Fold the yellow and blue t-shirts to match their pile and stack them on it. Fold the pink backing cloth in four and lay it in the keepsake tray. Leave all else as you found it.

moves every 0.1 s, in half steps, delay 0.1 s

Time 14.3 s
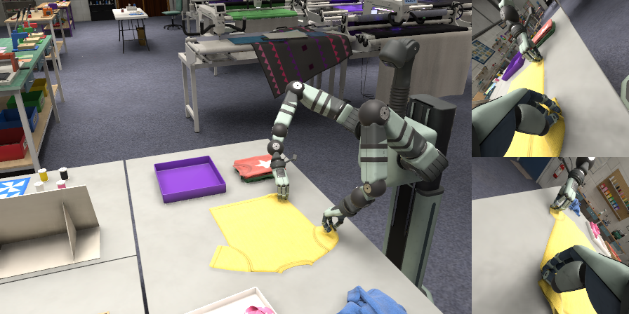C526 R545718608503600502513501401000t514541600i516551605m503551605r490546603e566629683 L584716548503600501573498432000t514457600i524452605m502452604r489455602e606608545

R500484500502500492500 L497472497502500494500t503480487i492517492m502510495r500502500
R500486500502500494500 L495474496502500494500
R498486499502500494500t504522486r500499500 L495474496502500492500i496519491
R498486499502500492500m502489495 L497474497502500492500
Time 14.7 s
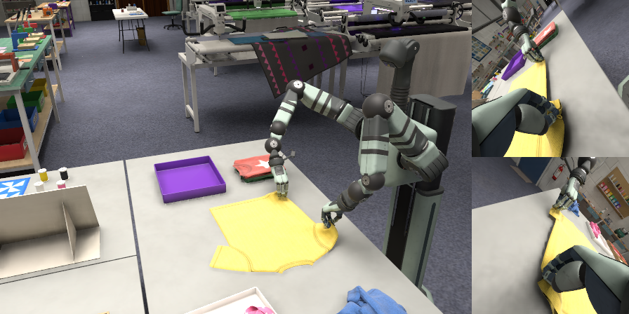C526 R545715609508600503513502401000t513542601i515552605m502551605r490546603e566628683 L583711548508600503573496432000t511456599i518451605m503451605r489457602e609604548

R499486498502500492500 L495474496502500492500
R499486498502500492500 L493474496502500492500
R496486499502500492500 L490474497502500492500
R496486499503500490500 L490474497503500490500
